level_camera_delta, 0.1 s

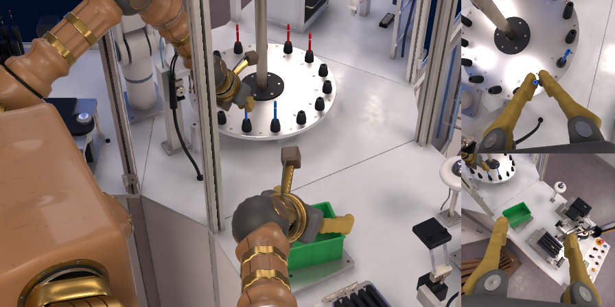R 84 865 768, 37 64 67, 86 3 -51, 100. L -13 1131 1332, 34 82 47, 81 0 -59, 4. Camera 2189, -3 69 72, 100 4 0

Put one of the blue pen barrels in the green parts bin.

R500500500 L499484500500500500496
